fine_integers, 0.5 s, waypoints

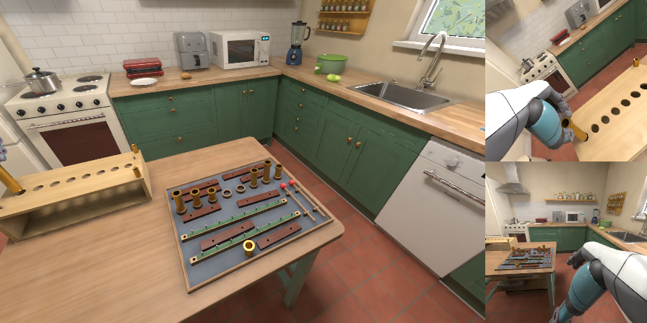R 401 -551 1152, -7 55 -83, 92 35 15, 119, tips 21 -13 152, 30 130 154, 6 130 155. L 463 807 1045, 0 0 -100, -85 -53 0, 23, tips 21 -36 153, 33 -79 154, 9 -81 155. Base. Head 15 38. Camera 229 22 1374, 76 20 -61, 25 -97 0
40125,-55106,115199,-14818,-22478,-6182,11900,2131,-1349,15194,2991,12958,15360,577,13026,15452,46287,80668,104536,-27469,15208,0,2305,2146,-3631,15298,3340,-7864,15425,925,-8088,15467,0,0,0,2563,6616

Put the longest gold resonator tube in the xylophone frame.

40125,-55121,115191,-14818,-22477,-6184,11900,2125,-1344,15195,2996,12954,15362,572,13023,15453,46288,80593,99523,-27416,15178,-99,824,2195,-4835,14992,3291,-7455,15305,882,-7335,15208,7,-6,-3,2555,6616
